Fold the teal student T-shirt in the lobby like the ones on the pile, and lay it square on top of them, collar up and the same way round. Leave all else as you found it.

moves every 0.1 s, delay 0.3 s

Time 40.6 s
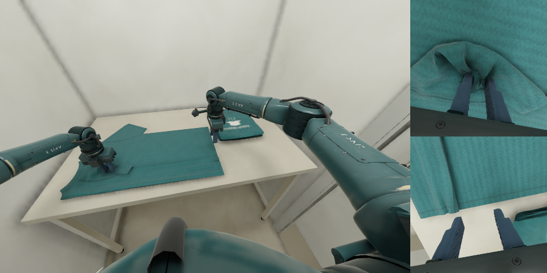C541 R510611376500600500481500598045e562548323 L389634344500600499598500520020e385555273 E489541

hold
hold
L500500500500500500493
L500500500500500500493
hold
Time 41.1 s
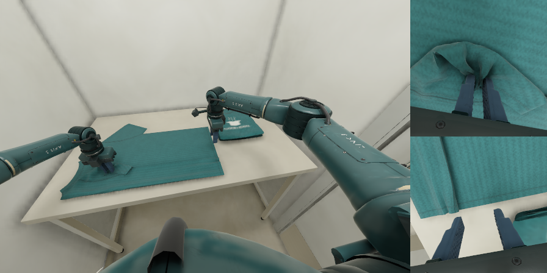C541 R510611376500600500481500598045e562548323 L389634344500600499598500520013e385555273 E489541

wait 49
L500498501501500500500
L500495502
L500490503502500501500
L500488504504500501500
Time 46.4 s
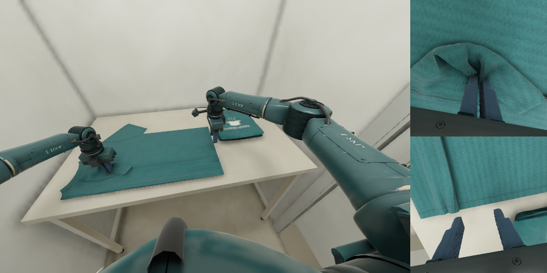C541 R510611376500600500481500598045e562548323 L389634344500600500598500519005e385554273 E489541

L500488507504500501500
L500490509504500501500
L500492511506500501500
L499494514507500501500
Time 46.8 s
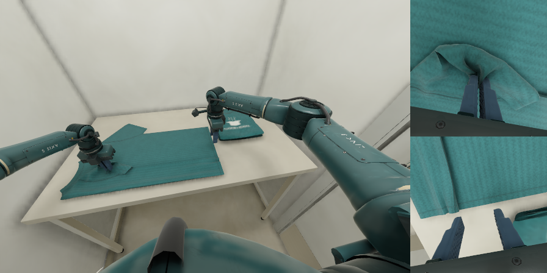C541 R510611376500600500481500598045e562548323 L389630346499600504598500520005e384552272 E489541

L498495517508500501500
L499496520509500502500
L498498520509500502500
L499500519509500502500e503499504
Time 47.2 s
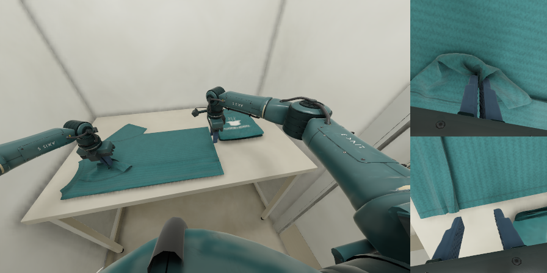C541 R510611376500600500481500598045e562548323 L389627351498599513598500519005e384552272 E489541

L499502518510501502500
L499504517510501502500
L499508515508500501500
L499509515508500501500
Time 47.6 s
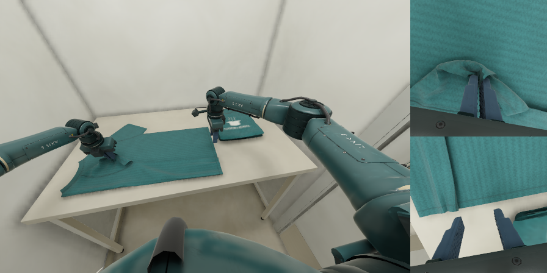C541 R510611376500600500481500598045e562548323 L388626358495597524598500520005e385552273 E489541

L499509511506500501500
L499506507504500501500
hold
L500501501501500500500
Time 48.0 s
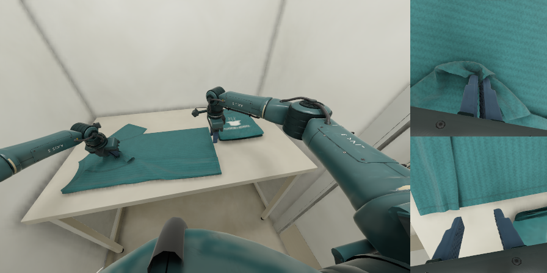C541 R510612376500600500481500598045e562548323 L387630366493592538598500519005e386555274 E489541

hold
hold
R501501494500500500467
R502502486
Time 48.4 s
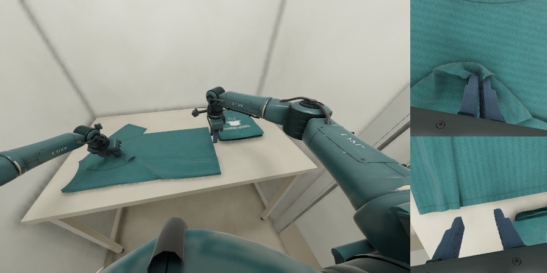C541 R510612376500600500481500598045e562548323 L387631367492591540598500519005e387555275 E489541

R503504477
R503506471
R504510469
R504513470
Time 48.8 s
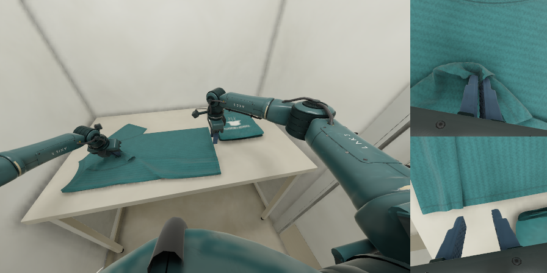C541 R511612372500600500481500598030e568548322 L387631367492591540598500519005e387555275 E489541

R503516473499500501500
R502517476
R503518481
R503520484
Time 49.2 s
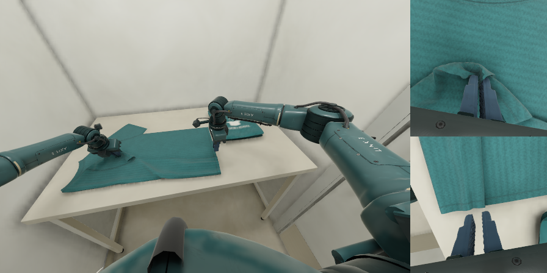C541 R512617359500600500481500598012e577550320 L387631367492591540598500519005e387555275 E489541

R502523488
R501523491
R501519495
R500514497
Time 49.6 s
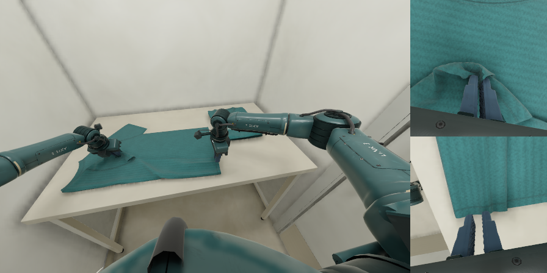C541 R513624352499600500481500598012e579553318 L387631367492591540598500519005e387555275 E489541

R500508499
hold
R500500500
hold
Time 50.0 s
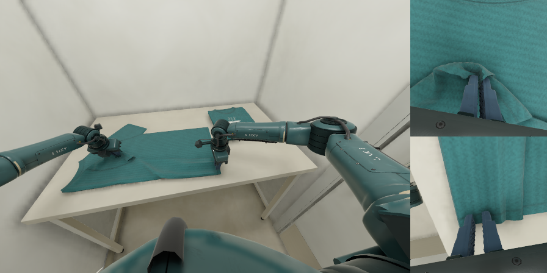C541 R514633349499600500481500598012e579558317 L387631367492591540598500519005e387555275 E489541

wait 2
R500501500
R500502500
R500502500
R500502500
R500502500
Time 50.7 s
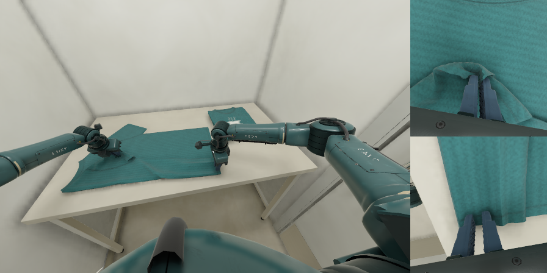C541 R514633349499600500481500598012e579558317 L387631367492591540598500519005e387555275 E489541

R500502500
R500502500
R500502500
R499502500
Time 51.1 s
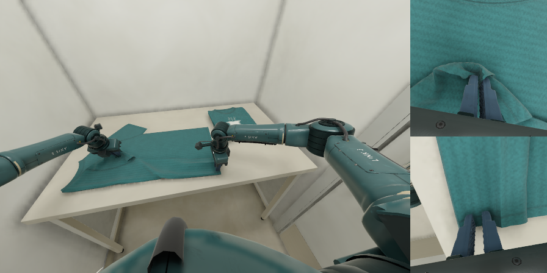C541 R514634349500600500481500598012e579558317 L387631367492591540598500519005e387555275 E489541

R499502500
R500502500
hold
hold
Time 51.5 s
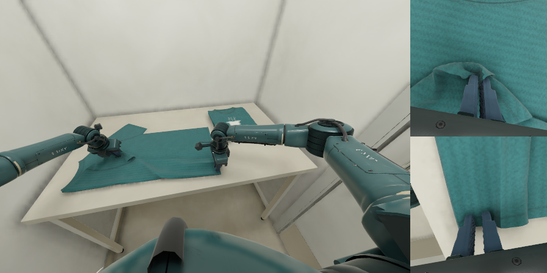C541 R514635349500600500481500598012e579558317 L387631367492591540598500519005e387555275 E489541

hold
L501496497499500500500
R500501500 L502491494497500500500
L503485490494499499500
R500502500 L504481487492499498500
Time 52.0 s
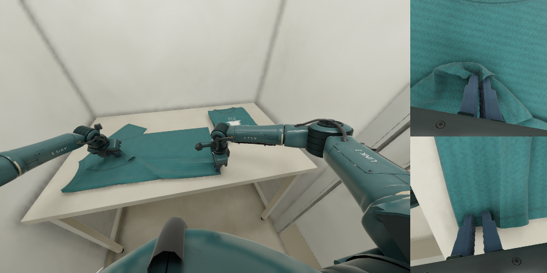C541 R514635349500600500481500598012e579559317 L387631367492591540598500519005e386555274 E489541

L504478484492500498500
L505477482491500499500
R500501500 L506478481490500499500
L506479481490500498500
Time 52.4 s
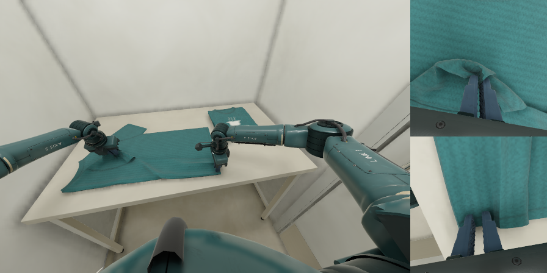C541 R514636349499600500481500598012e579559317 L389624362494595532598500520005e384550273 E489541

R500502500 L506478480490500498500
L506478479490500498500
L506478478490500498500
L506479478490500498500
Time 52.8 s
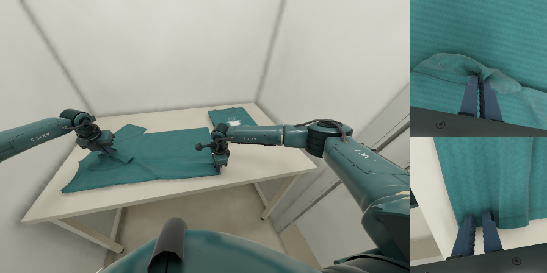C541 R514636349499600500481500598012e579559317 L391615355496598520598500519005e382546272 E489541

L506481477489500498500
L506482476489500498500
L506485475490500498500
L506487475491500498500
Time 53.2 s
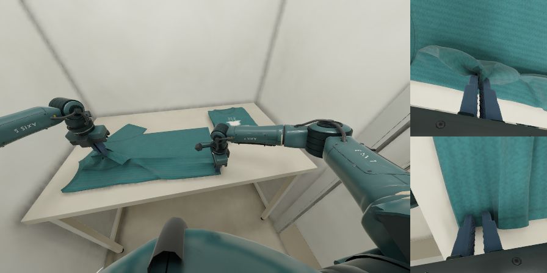C541 R514636349500600500481500598012e579559317 L394604345499600504598500519005e380540269 E489541

L506489474492500499500
L507490473493500499500
L507491472493500499500
L507492471493499498500e493495488
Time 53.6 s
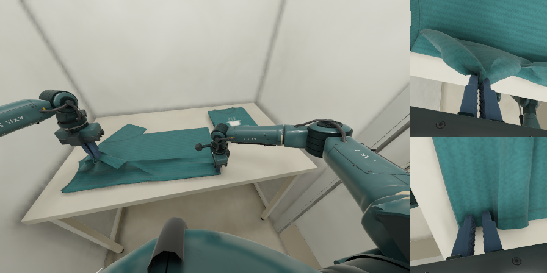C541 R514636349500600500481500598012e579559317 L397598334502599490598500519005e378538266 E489541

L507493471494499498500e492495485
L506495474494500499500
L505497480495500499500
L503498486497500499500
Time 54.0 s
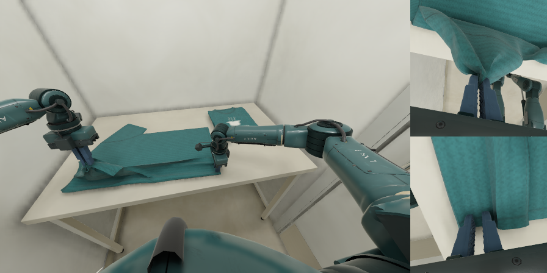C541 R514636349500600500481500598012e579559317 L400594323503598481598500520005e375537262 E489541

hold
L500500498
L500500500499500500500
hold
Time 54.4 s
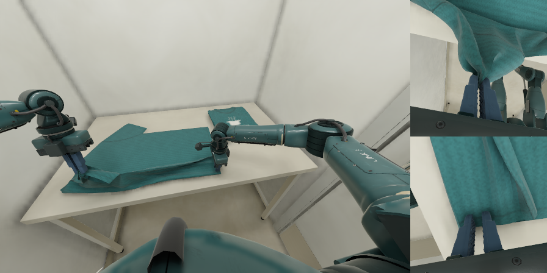C541 R514635349500600500481500598012e579559317 L402592313505597475598500520005e373535257 E489541

hold
hold
hold
hold
